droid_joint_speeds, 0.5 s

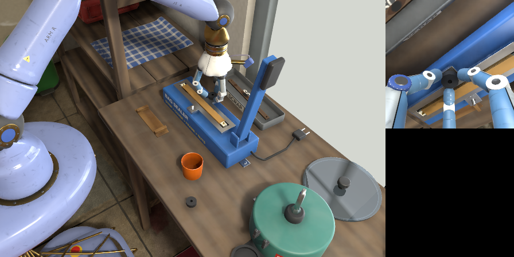R joints -20 48 -33 82 28 59 140, 601 -3 892, -1 1 -100, -93 -36 0, 27, tips 0 -21 146, 19 11 146, -19 10 146. Torso joints 519. Base. Camera 112 -604 1562, 39 56 -73, 82 -57 0

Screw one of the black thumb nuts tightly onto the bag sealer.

[0.31, -0.11, 0.50, 0.02, -0.43, -0.10, -1.98, 0.77, 0.000, -0.003, 0.000, 0.001, 0.002, 0.000, 0.000, 0.003, 0.000, 0.000, 0.000, 0.000, 0.000]
